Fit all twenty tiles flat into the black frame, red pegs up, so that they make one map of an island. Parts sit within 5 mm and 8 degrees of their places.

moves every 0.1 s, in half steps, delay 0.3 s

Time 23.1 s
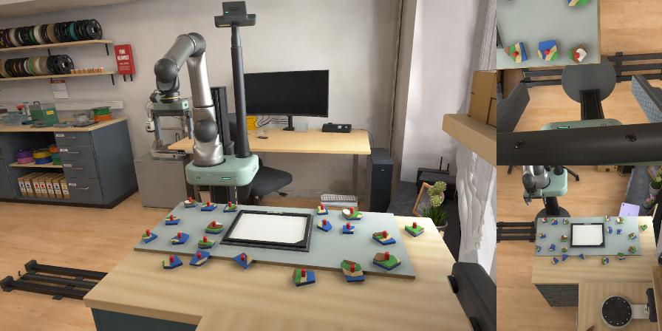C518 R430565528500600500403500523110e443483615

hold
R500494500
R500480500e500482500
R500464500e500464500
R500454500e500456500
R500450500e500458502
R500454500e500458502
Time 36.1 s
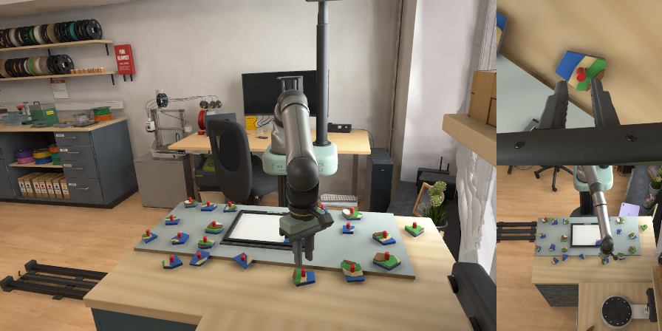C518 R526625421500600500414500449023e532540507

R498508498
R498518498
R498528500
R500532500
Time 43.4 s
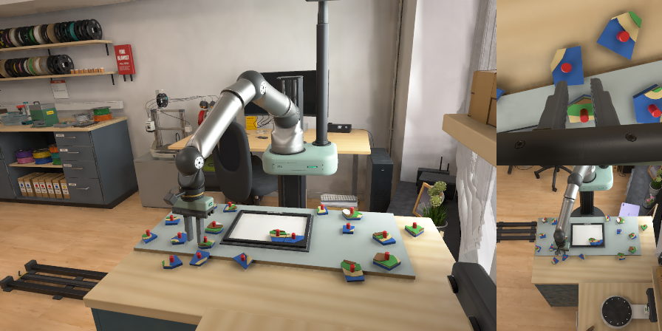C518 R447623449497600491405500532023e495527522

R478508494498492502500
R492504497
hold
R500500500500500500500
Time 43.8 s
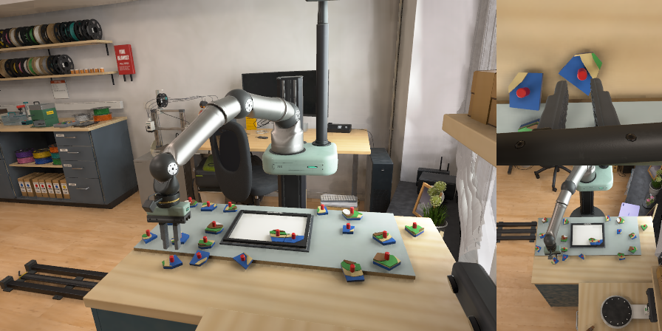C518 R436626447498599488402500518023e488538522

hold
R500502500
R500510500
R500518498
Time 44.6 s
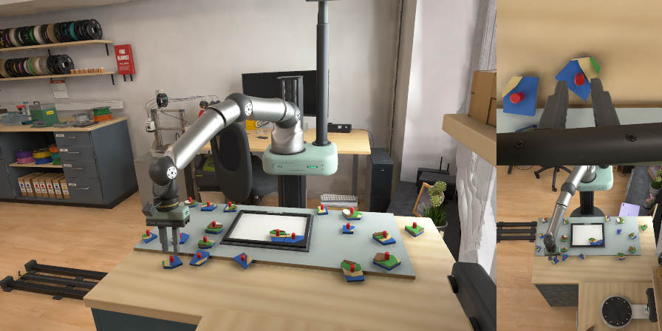C518 R436630446498599489402500518023e487541522

R500510498
R500506498
R500502500
hold
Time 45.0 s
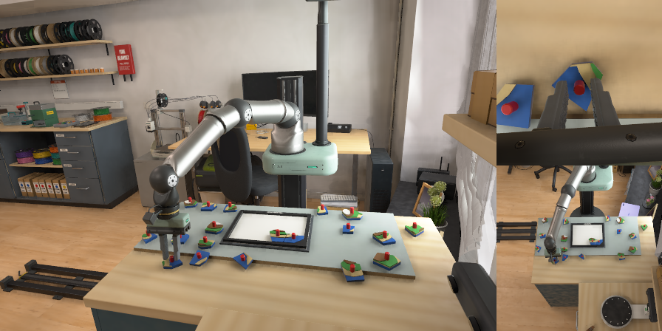C518 R436634446498599489402500518023e487545521

hold
R500500500500500500476
hold
hold
hold
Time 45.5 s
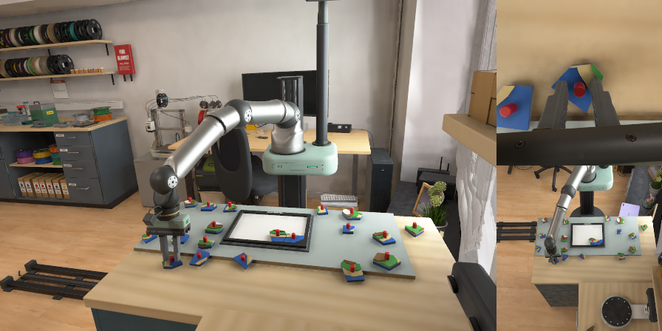C518 R436634446498599488402500518023e487545521

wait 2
R500484500
R500466500
R500448500
R502442500500502500500
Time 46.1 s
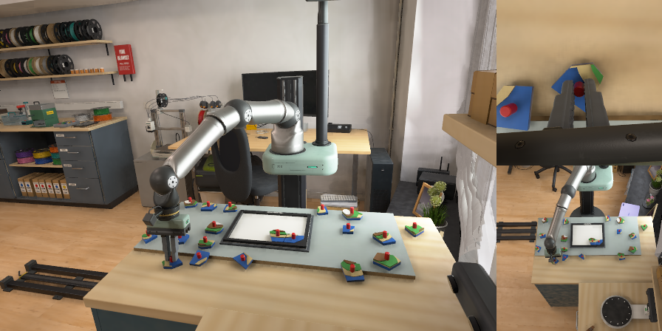C518 R436634446498599489402500518010e487544521

R512446503500512500500
R523462508500524500500
R541480511500542500500
R557494516500558498500e561442491
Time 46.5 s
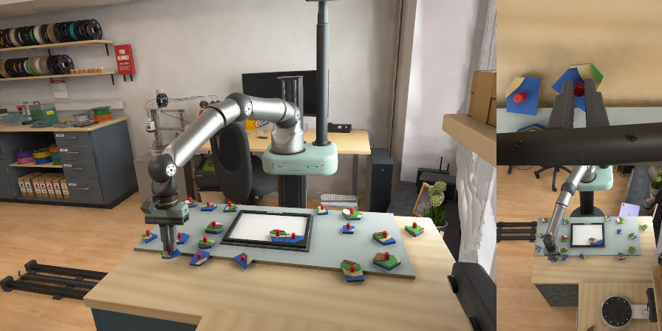C518 R436623446497599488402500520010e489536523

R569498519502570500500e575446486
R577498522502578500500e579450488
R579500522500582500500e583458488
R579500522500582500500
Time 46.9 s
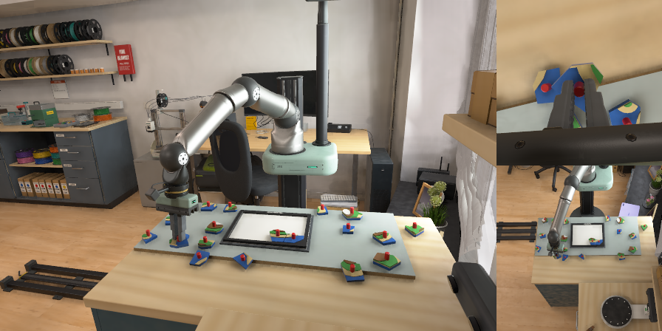C518 R446619449494599489416500554010e501523521

R579500522502582500500
R580500524502584500500
R581500522500584500500
R579500522500582500500
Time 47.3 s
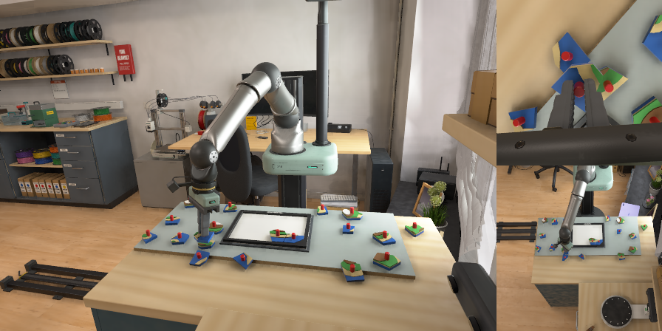C518 R463619454489599495462500593010e519515519

R579500522500582500500
R579502522500584500500
R579506522500582498500
R573510522502576498500
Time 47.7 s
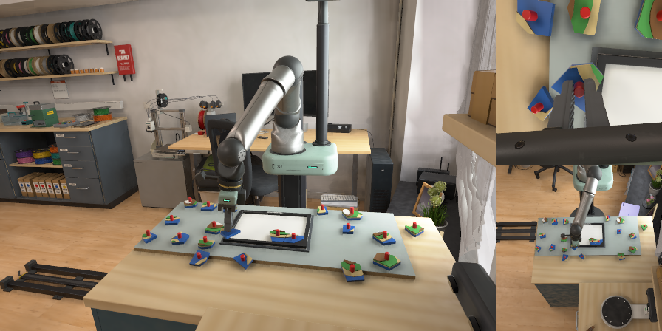C518 R481619459488599503525500597010e536513518

R561516519502564500500
R547522514500550500500
R527520508500530500500
R514514503500514500500
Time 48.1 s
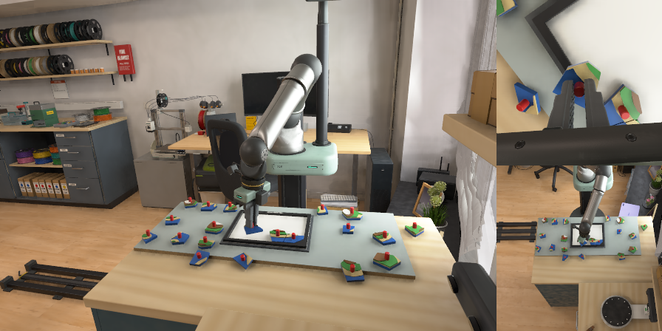C518 R497621464492599509575500566010e549513519

R506506500500506500500
R502502500
hold
hold
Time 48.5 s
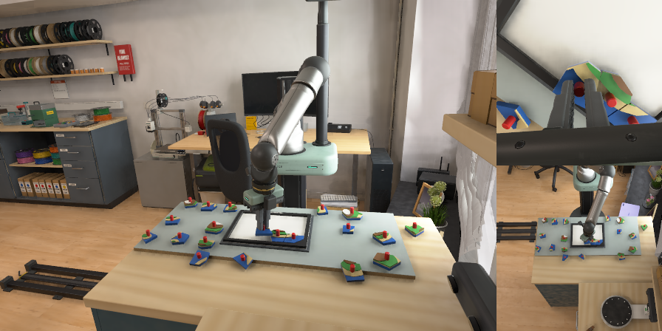C518 R503624465494599510587500550010e552515518

hold
R500494500
R500488500
R500482502500504500500
R500482502500510500500
R500488500502514500500
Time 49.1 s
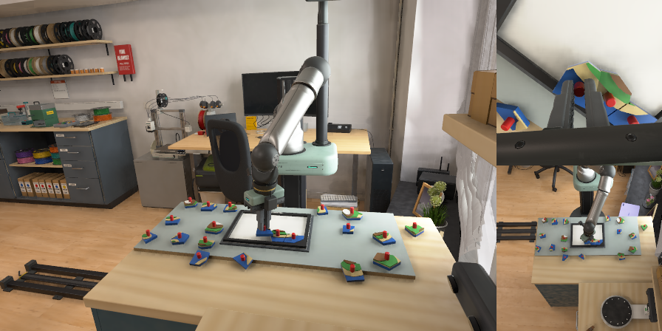C518 R503624465494599510587500550010e552514519

R500498500502516500500
R500510502502518500500
R500518502502516500500
R498518500502510500500
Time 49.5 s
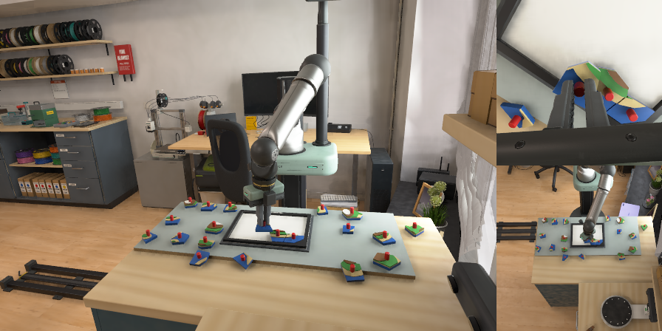C518 R503621466495599512591500542010e553514519

R500514500
R500508500500502500500
hold
hold
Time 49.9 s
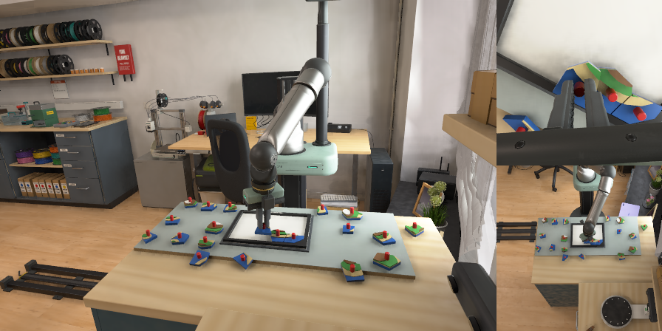C518 R502624466496599513594499533010e553517517

hold
R500502500
R500506500
R500512500
R500516500
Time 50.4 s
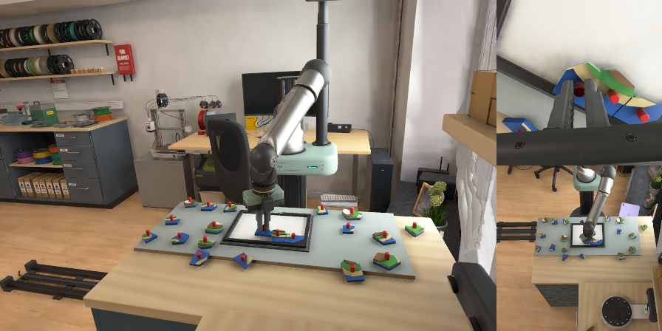C518 R503625466496599513595499533010e553517517

R500516500
R500516500
R500512498
R502508496
